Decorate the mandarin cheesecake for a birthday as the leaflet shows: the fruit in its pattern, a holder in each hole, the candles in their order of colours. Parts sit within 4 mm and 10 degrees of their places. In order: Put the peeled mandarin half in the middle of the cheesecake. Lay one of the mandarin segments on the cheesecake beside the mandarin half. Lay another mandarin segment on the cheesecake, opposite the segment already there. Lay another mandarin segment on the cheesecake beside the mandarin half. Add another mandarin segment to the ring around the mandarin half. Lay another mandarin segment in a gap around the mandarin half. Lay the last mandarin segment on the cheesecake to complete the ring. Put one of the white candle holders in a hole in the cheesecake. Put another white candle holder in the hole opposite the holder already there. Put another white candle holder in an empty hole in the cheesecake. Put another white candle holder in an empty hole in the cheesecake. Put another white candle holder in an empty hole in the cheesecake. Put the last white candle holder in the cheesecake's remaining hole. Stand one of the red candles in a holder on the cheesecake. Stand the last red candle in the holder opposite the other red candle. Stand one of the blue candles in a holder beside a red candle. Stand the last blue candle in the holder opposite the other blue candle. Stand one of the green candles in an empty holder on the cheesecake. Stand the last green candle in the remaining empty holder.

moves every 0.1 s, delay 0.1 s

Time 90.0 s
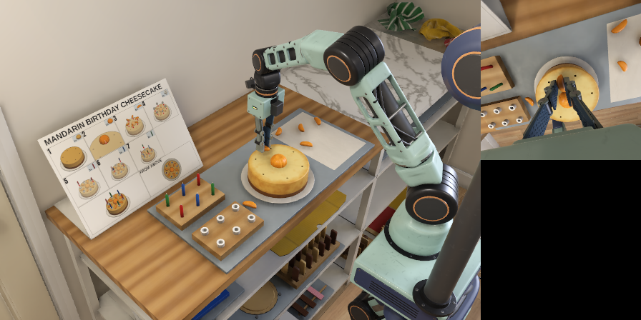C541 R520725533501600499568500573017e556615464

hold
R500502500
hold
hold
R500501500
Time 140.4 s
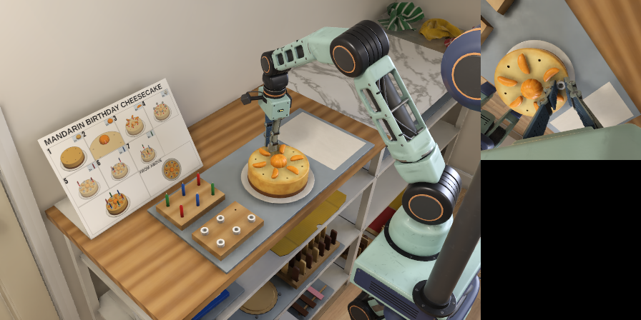C541 R526729540501600501465500594019e561615473

R500504501
R500505501
R500506501
R500507501
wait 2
R500505500
R500503500
R500502500
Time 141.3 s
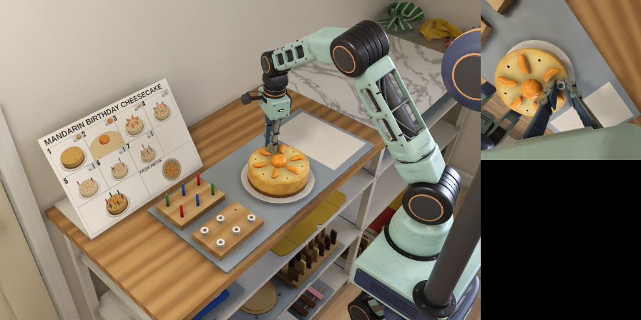C541 R526729540501600501465500594019e561615473

R500500500
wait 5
R500499500
hold
hold
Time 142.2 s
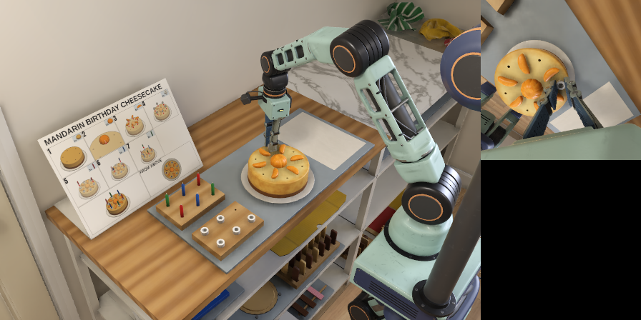C541 R526729540501600501465500594019e561615473

hold
R500498500
R500496500
R500493500
R500492501
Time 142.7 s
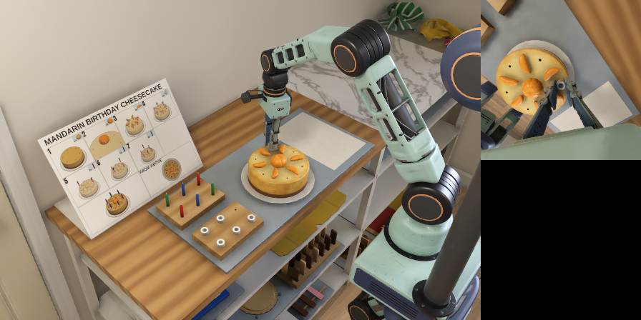C541 R526727540501600501465500594019e562615473

R500492501
R500494500
R500496500
hold
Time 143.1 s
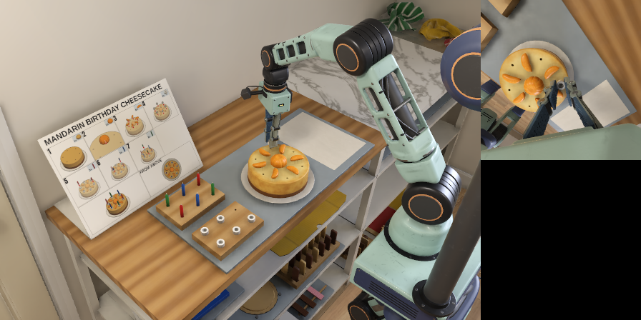C541 R526724540501600501465500594019e563614472

hold
hold
R500503500
R500505500
R499506500
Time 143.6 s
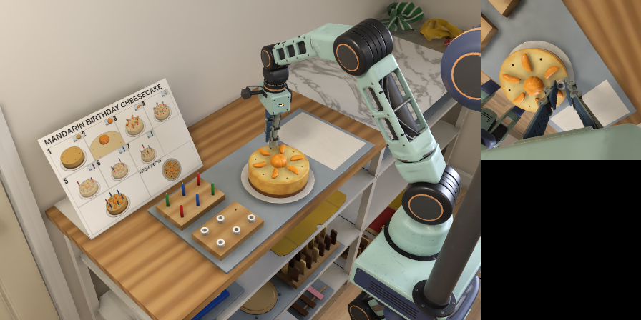C541 R526725541501600501465500594019e563614472

R499506499
R500507499
R501507500
R501505501
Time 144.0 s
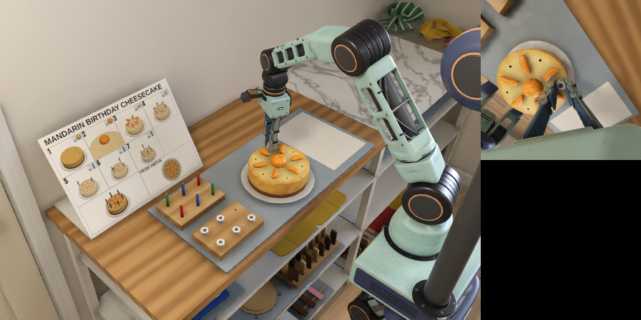C541 R526728540501600501465500594019e562614473

R501504501
R501504500
R501504500
R501505500
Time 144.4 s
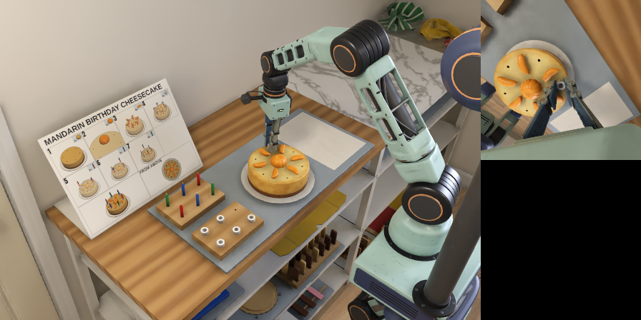C541 R526729541501600501465499594019e561615473

hold
R500506500
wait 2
R501504500
R501502500
hold
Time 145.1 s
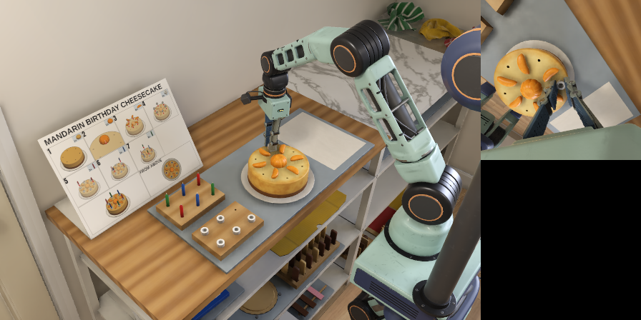C541 R526729541501600501465500594019e561615473

hold
R500502500500500500515
R500502500500500500508
hold
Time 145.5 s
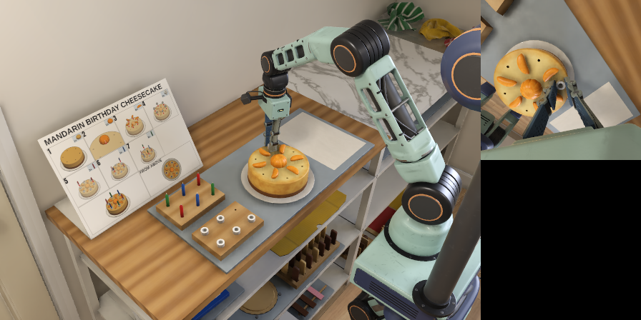C541 R526729541501600501465500594026e561615473

hold
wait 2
R501495500
R501488499
R499478497
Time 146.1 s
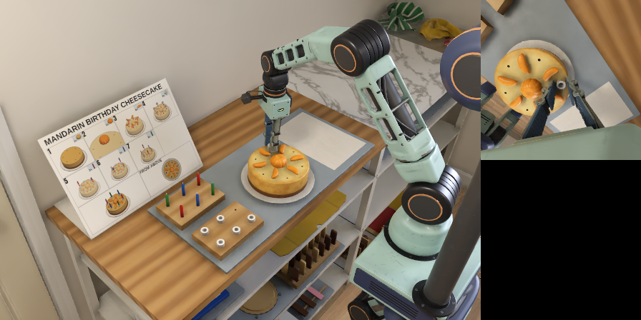C541 R526728541501600501465500594027e562615473

R497473491500500500507
R494478476e507488479
R491486462
R488495454
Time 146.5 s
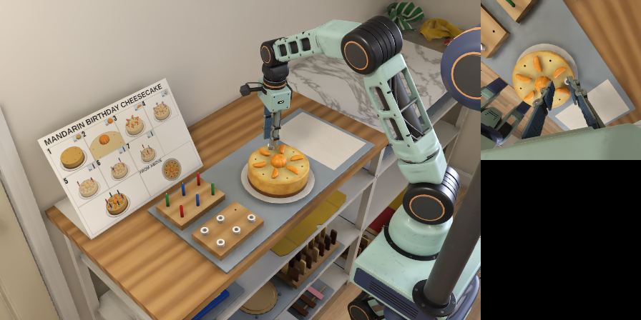C541 R524718533501600501465499594034e565610467

R488500452
R488502452499499499500
R488503451
R488503451
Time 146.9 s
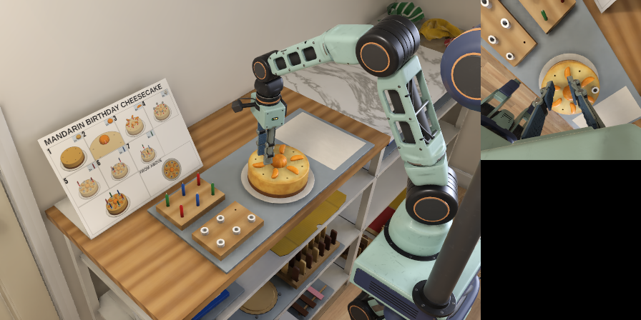C541 R519718512502600501464500593034e570605457

R487502451
R488502450500499500500
R489503451
R489508453
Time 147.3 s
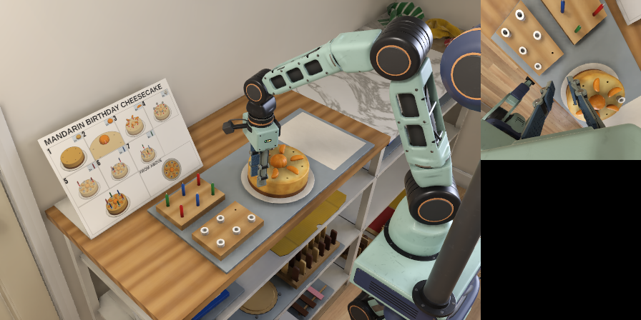C541 R513719490502600502464499593034e573602449

R489516458
R493527472e485505492
R498534489e479508497
R500533498e480509501
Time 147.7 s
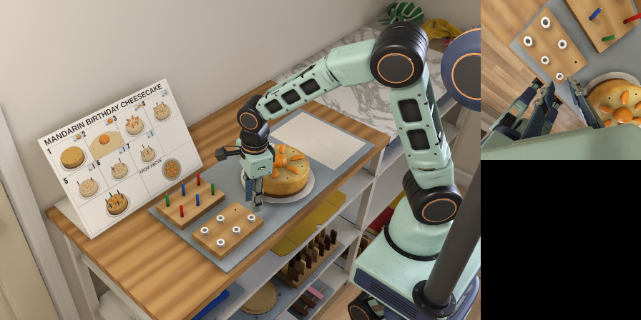C541 R510728475502600502464499593034e571603444

R500528499
R500520499
R500513500
R500506500
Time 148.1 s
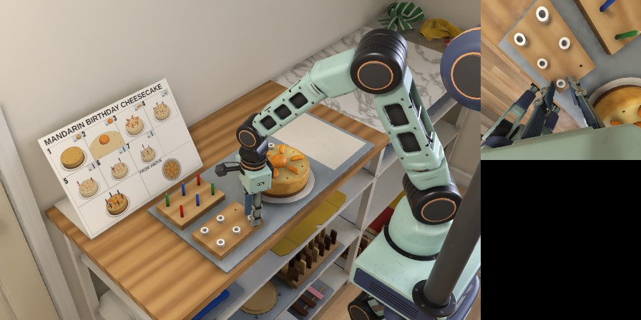C541 R510739475502600501464500593034e563606444

hold
hold
R499500500
R499500500500500500479
R499500500
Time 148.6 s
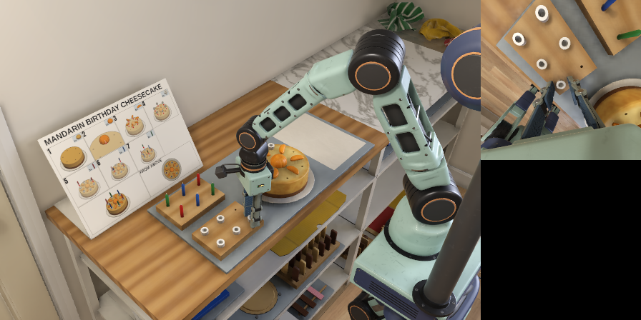C541 R509740475502600501464500593034e562607445

hold
hold
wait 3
R500500500500500500490
hold
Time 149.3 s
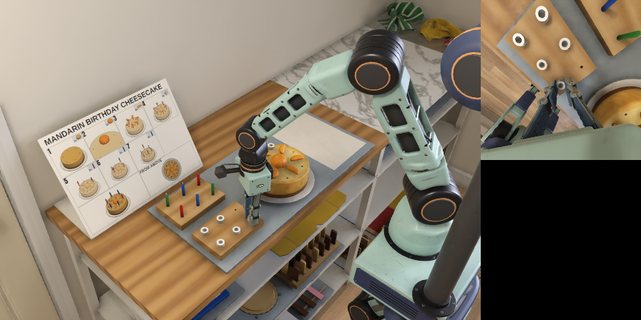C541 R509740475502600501464500593019e562607445

hold
hold
hold
R500495500
R499489501
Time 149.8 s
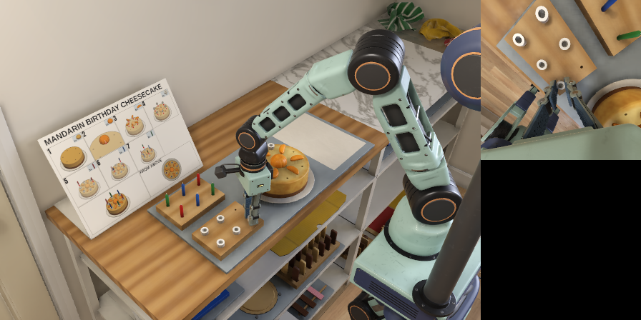C541 R509740475502600501464500593019e562607445

R499481501
R500474501
R501466499
R502461500
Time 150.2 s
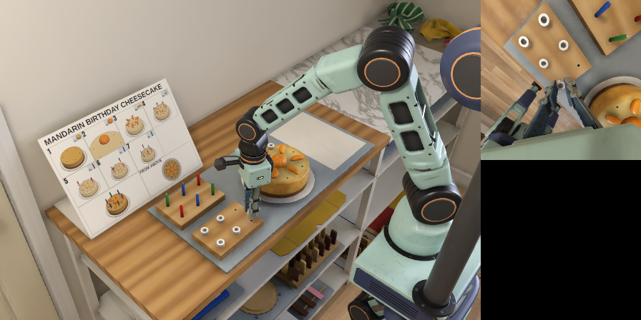C541 R509732475501600501464500593019e567604444

R510461510
R519467522
R527480532
R532492537
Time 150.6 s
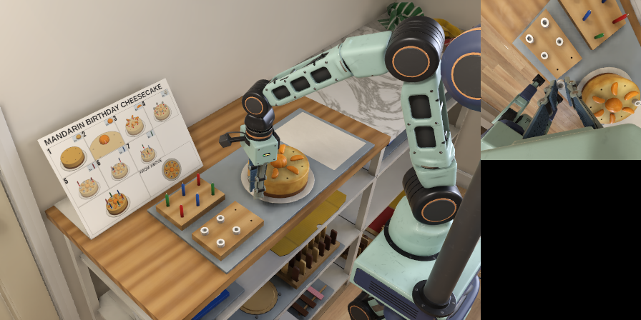C541 R513716480501600501464499593019e579600444

R534499540
R534501538
R531503537
R527506533
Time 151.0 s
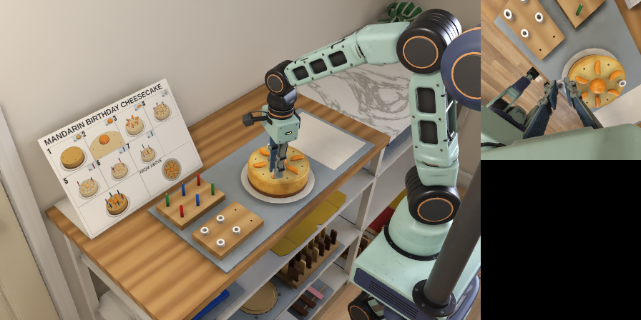C541 R528714496501600500464500593019e585598448

R518514523
R510519513e487504504
R503518505
R500512501
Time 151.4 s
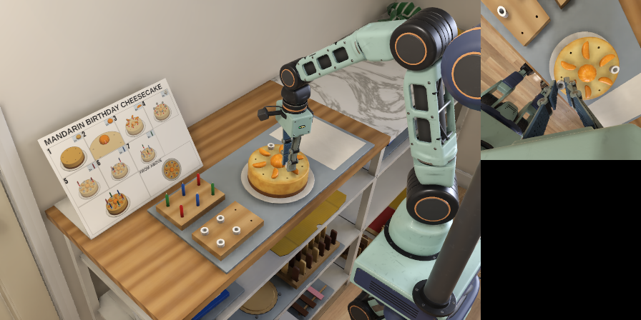C541 R536719507502600500464500593019e582599452

R501506500
hold
hold
hold
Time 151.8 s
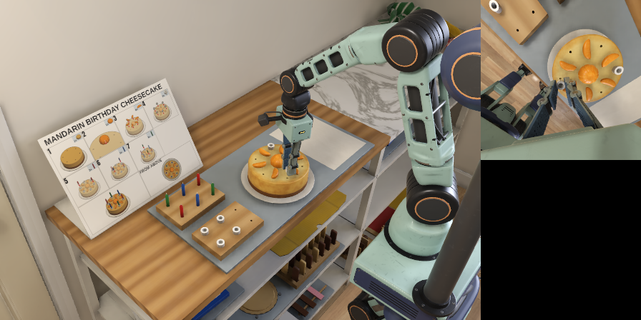C541 R537723507502600501464500593019e580600452

R498501499
R497503499
R498503499
R499502499
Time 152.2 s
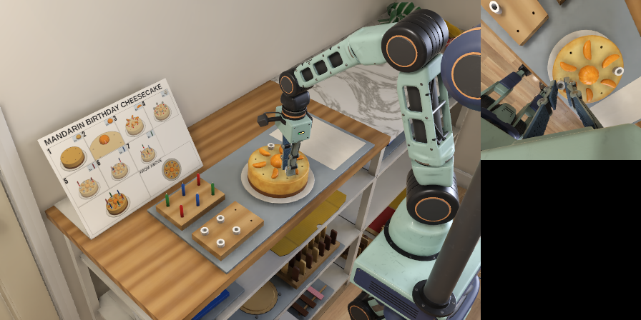C541 R536723507502600501464500593019e580600452

hold
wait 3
R501500500
hold
hold
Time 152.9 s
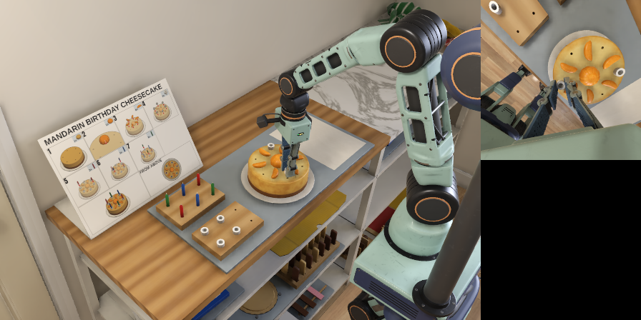C541 R536724506502600501464500593019e579600452

R500500501
hold
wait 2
R500502500
R500503500
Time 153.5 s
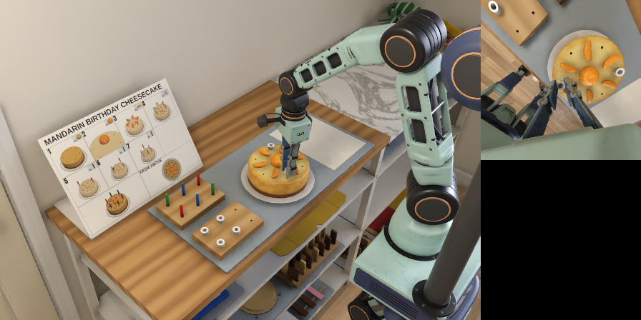C541 R536724507502600501464500593019e579600452

R501504500
R501504500
R500504500
R499503500
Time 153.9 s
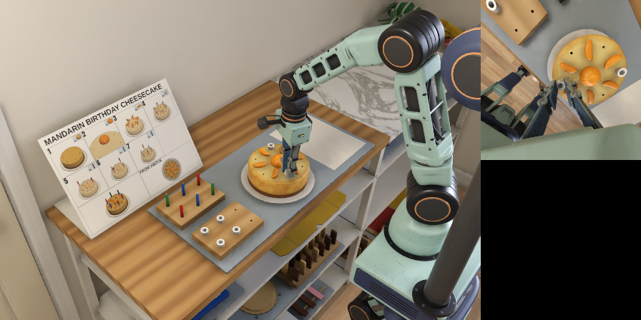C541 R536725507502600501464500593019e579601453

R500502500
R500501500
hold
hold
R500502500
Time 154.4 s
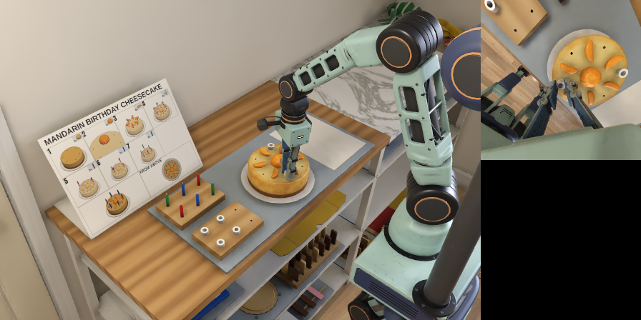C541 R536726506502600501464500593019e578601453

R500504500
R501505500
R501504500
R501505500
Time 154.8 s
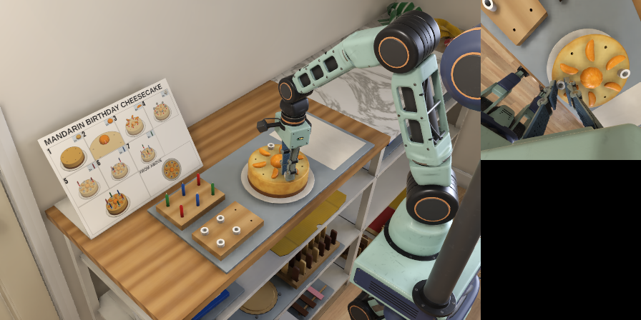C541 R536728506502600501464500593019e577601453

R501505500
R501505500
R501505500
hold
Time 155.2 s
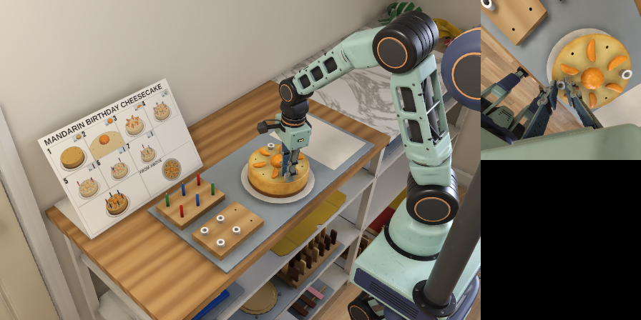C541 R536729506501600501464500593019e576602454

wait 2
R501503500
R501501500500500500514
R501501500500500500508
hold
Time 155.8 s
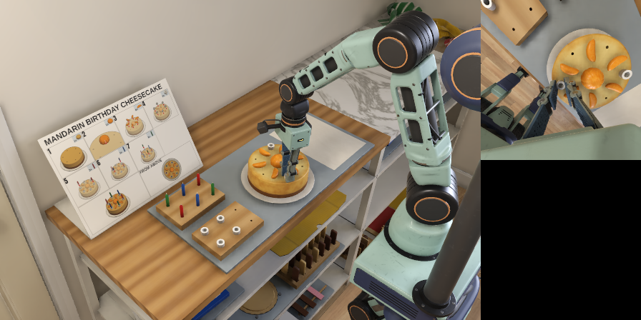C541 R536729506501600501463500593021e577602454

R500500500
hold
hold
R499495500
R499488500
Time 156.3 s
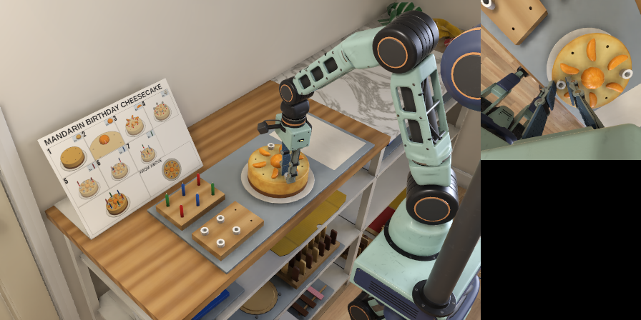C541 R536729506501600501463500593027e577602454

R497480499500501500500
R493476496500503500507
R482479488500508500500
R472487480500514500500
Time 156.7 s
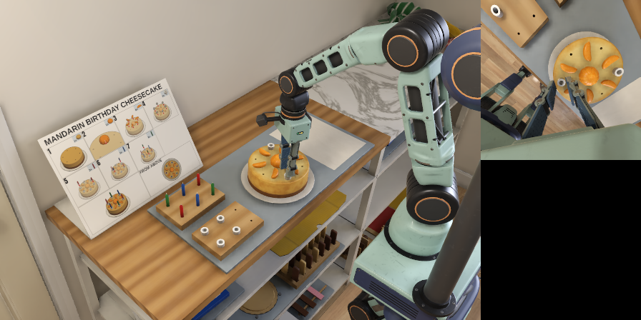C541 R535721506501600501465500594029e581600452

R466494477500517500500
R467499478500517500500
R469502480499517500500
R471502481499517500500e481506491
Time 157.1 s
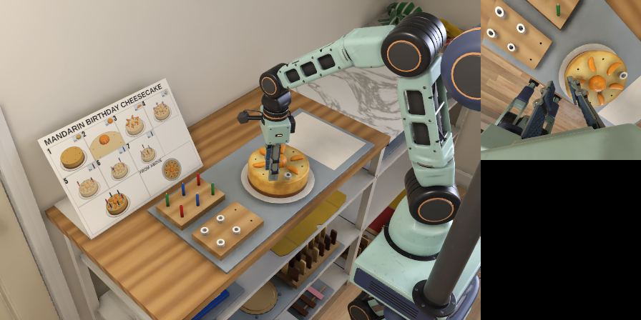C541 R522718497502600501488499599034e578600448

R471502480500518500500
R472501481500517500500
R472501482500517501500
R472501482500517501500
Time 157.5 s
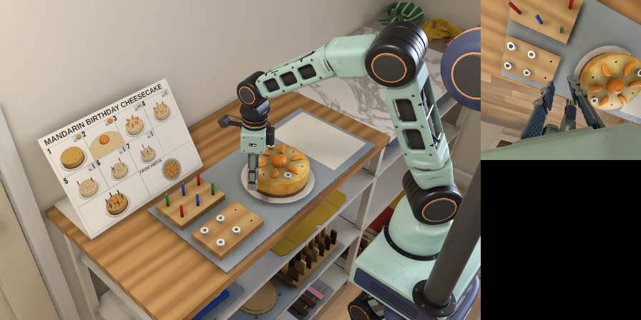C541 R509718488502600500514499599034e569603444

R472502481500517501500
R471503481500517501500
R470509480499518500500
R474517482500517500500
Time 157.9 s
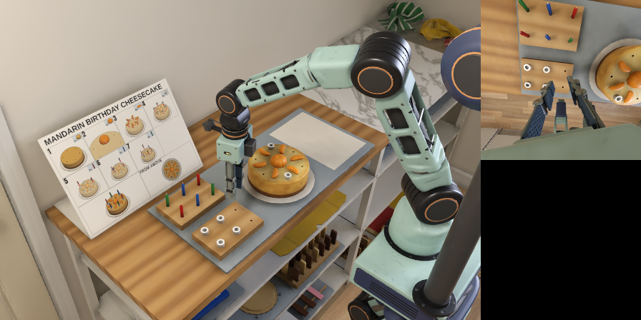C541 R496719480502600500540499592034e562607440

R482529487500515501500
R492535494500512501500e480515494
R498533499e484513497
R500527500500502501500e488510500
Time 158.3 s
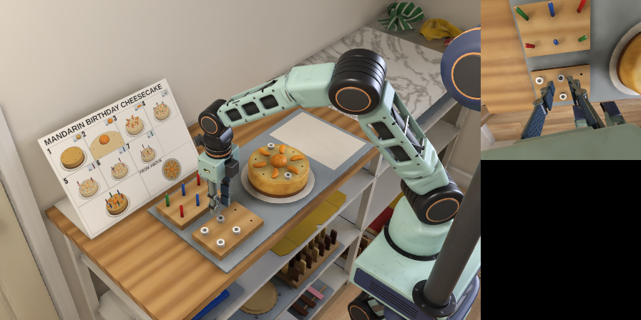C541 R488730475502600500560499580034e552614437

R501519500
R502513500
R500506499
hold
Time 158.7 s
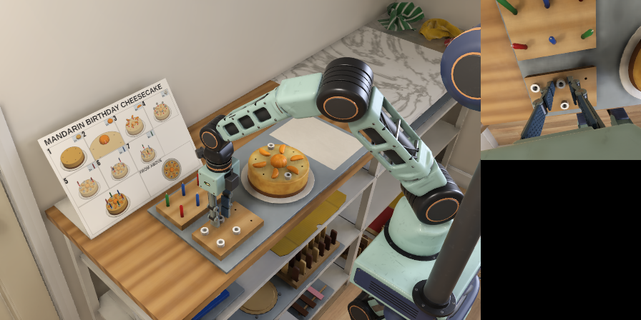C541 R489740474501600499561500579034e548617437

R500500500
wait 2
R500500501
R499500501500500500479
hold
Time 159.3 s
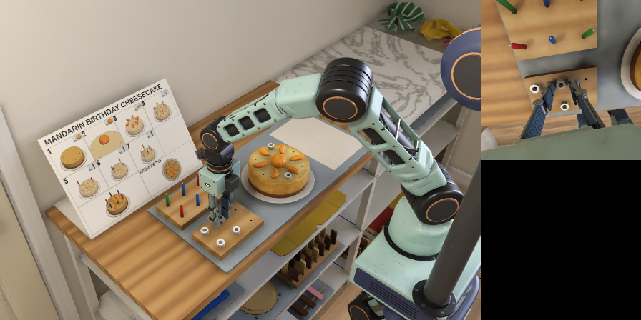C541 R489740475501600499561500579034e548617437

hold
hold
hold
hold
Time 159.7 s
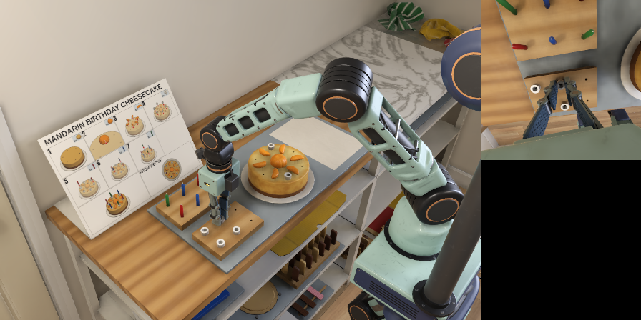C541 R488740475501600499561500579019e548617437

hold
R500501500500500500490
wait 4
R500497500
R500492500
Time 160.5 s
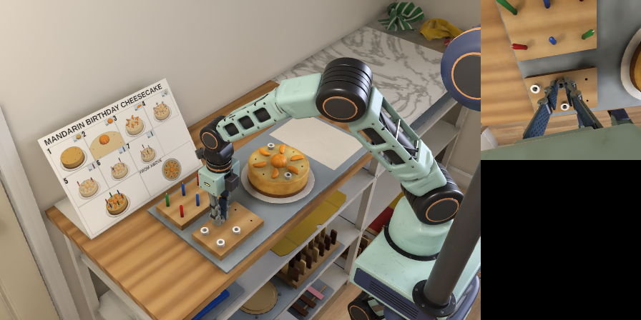C541 R488740475501600499561500579019e548617437

R500485500
R500478500
R500471500
R501466501
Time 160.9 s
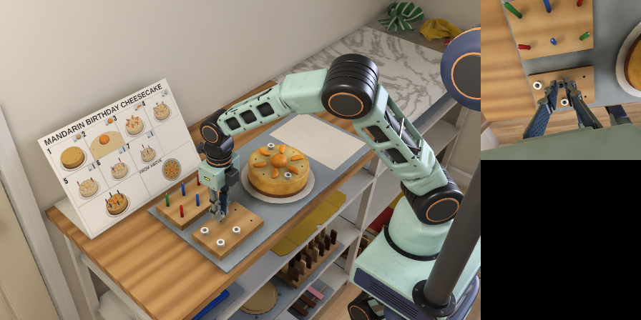C541 R488735475501600499561500579019e551615437

R504463504
R507463509
R514473518
R522485527
